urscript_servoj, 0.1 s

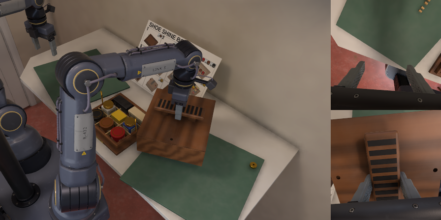R joints -56 35 -77 82 15 82 46, 467 -234 1131, 0 0 -100, -89 -46 0, 50. L joints -2 0 -22 94 -19 80 -2, 356 407 1119, 0 0 -100, 26 -96 0, 80. Torso joints 530. Base. Camera -108 -627 1825, 55 44 -71, 66 -75 5
servoj([-0.9788, 0.6165, -1.3355, 1.4342, 0.2595, 1.4386, 0.7986]) # right
rq_move(140) # right
servoj([-0.0411, 0.0000, -0.3754, 1.6397, -0.3368, 1.3937, -0.0267]) # left
rq_move(69) # left
set_torso([0.530])
set_base([0.000, 0.000, 0.0000])

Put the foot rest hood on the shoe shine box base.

servoj([-1.0721, 0.6045, -1.3073, 1.4268, 0.2325, 1.4739, 0.7582]) # right
rq_move(163) # right
servoj([-0.0408, -0.0003, -0.3758, 1.6409, -0.3365, 1.3921, -0.0271]) # left
